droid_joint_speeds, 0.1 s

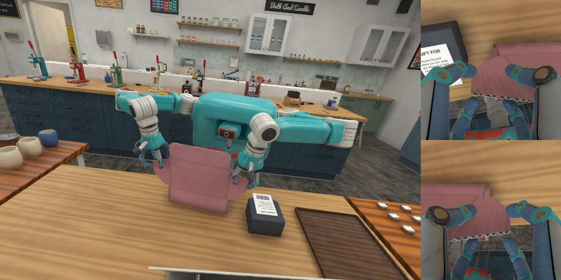R joints 87 58 -65 91 -71 97 9, 471 -215 1005, -16 13 -98, -70 -72 2, 51, tips 0 -32 123, 32 0 123, 0 32 123, -31 0 123. L joints 97 45 -74 89 -67 89 23, 458 103 1003, -15 -14 -98, 74 -67 -1, 49, tips 0 31 123, 32 0 123, 0 -31 123, -31 0 123. Torso joints 393. Base. Camera 1019 99 1387, -89 -20 -41, -26 96 9

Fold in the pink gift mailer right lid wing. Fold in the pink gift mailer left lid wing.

[-0.02, 0.00, 0.00, 0.05, -0.01, -0.03, 0.03, 0.60, 0.000, 0.000, 0.000, 0.000, 0.000, 0.000, 0.000, 0.000, 0.000, 0.000, 0.000, 0.000, -0.01, 0.02, 0.00, 0.05, -0.01, -0.01, 0.02, 0.61, 0.000, 0.000, 0.000, 0.000, 0.000, 0.000, 0.000, 0.000, 0.000, 0.000, 0.000, 0.000, 0.000, 0.000, 0.000, 0.00]
